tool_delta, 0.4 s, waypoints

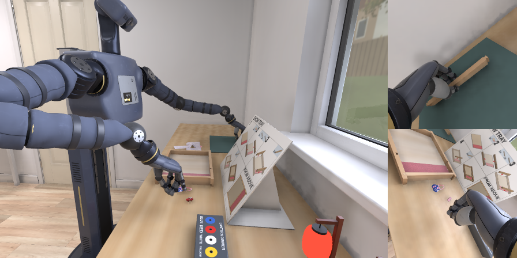R -80 335 558, 0 100 0, 83 0 56, 0, tips 12 49 121, 21 49 125, 3 50 125, -12 51 122, -28 87 110. L 317 375 1243, 4 100 0, -99 4 10, 6, tips 17 -36 125, 26 -58 126, 4 -56 125, -12 -54 122, -28 -54 110. Base. Camera 408, 0 24 97, 100 -2 0

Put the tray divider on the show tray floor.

R500500500500500500501t507526484i498482492m502491495r500501500l500501500 L510521460500500508494t501465482i494521490m500509496r500505498l500500500 B500500500
